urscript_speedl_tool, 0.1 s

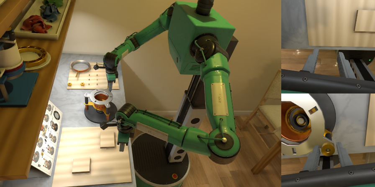R -78 858 1038, -1 100 0, -24 0 97, 37. L 30 814 568, 0 100 0, 2 0 100, 42. Base. Camera 1015, 9 65 76, 99 -14 0

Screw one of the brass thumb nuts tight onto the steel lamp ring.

speedl(in_tool([-0.004, 0.000, 0.000, -0.06, 0.01, -2.07]), a=5) # right
rq_move(168) # right
speedl(in_tool([0.000, 0.000, 0.000, 0.00, 0.00, 0.00]), a=5) # left
rq_move(158) # left
set_base([0.000, 0.000, 0.00])
